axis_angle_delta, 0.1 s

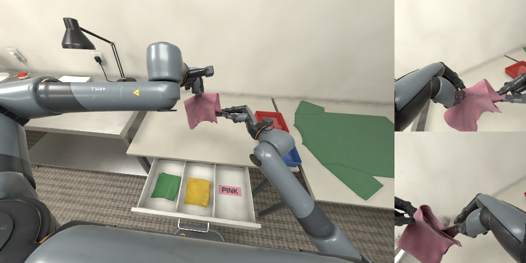R 544 -62 1115, 27 94 -22, 96 -26 4, 0, tips 16 39 124, 24 51 125, 6 48 124, -14 43 57. L 546 44 1197, 18 -27 -95, -98 -5 -17, 0, tips 19 -44 121, 25 -59 125, 6 -55 123, -14 -43 57. Base. Head 6 50. Camera 127 8 1485, 64 7 -77, 10 -99 0

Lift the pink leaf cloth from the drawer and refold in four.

right position: 0.0 -0.5 1.4; rotation: -0.89 0.09 0.44 8.0; thumb: 0.4 2.2 -0.9; index: -0.1 -1.2 -0.5; middle: 0.0 -0.9 -0.5; ring: 0.0 0.0 0.0
left position: 0.1 0.3 -0.4; rotation: -1.00 0.01 0.04 4.5; thumb: 0.2 -2.1 -1.0; index: -0.1 1.6 -0.6; middle: 0.0 1.1 -0.6; ring: 0.0 0.1 0.0
base: 0.0 0.0 0.0
